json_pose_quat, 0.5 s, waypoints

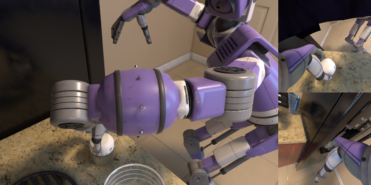R 445 59 176, 0 0 -100, 100 0 0, 96, tips 15 -12 123, 21 106 124, 4 106 125, -13 107 122. L 504 419 57, 0 0 -100, 1 100 0, 56, tips 15 -11 125, 24 -82 126, 6 -82 125, -10 -40 65. Camera 400 830 497, 2 -82 -57, -100 -3 1
{"right": {"position": [0.445, 0.059, 0.176], "rotation": [0.000, 0.707, 0.707, 0.000], "gripper": 0.096, "thumb": [0.015, -0.012, 0.123], "index": [0.021, 0.106, 0.124], "middle": [0.004, 0.106, 0.125], "ring": [-0.013, 0.107, 0.122]}, "left": {"position": [0.504, 0.419, 0.057], "rotation": [0.000, 0.003, 1.000, 0.000], "gripper": 0.056, "thumb": [0.015, -0.011, 0.125], "index": [0.024, -0.082, 0.126], "middle": [0.006, -0.082, 0.125], "ring": [-0.010, -0.040, 0.065]}}

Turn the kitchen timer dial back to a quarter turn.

{"right": {"position": [0.445, 0.059, 0.175]}, "left": {"position": [0.504, 0.420, 0.052], "gripper": 0.039, "thumb": [0.020, -0.060, 0.109], "index": [0.022, -0.058, 0.121], "middle": [0.006, -0.058, 0.118], "ring": [-0.010, -0.040, 0.060]}}
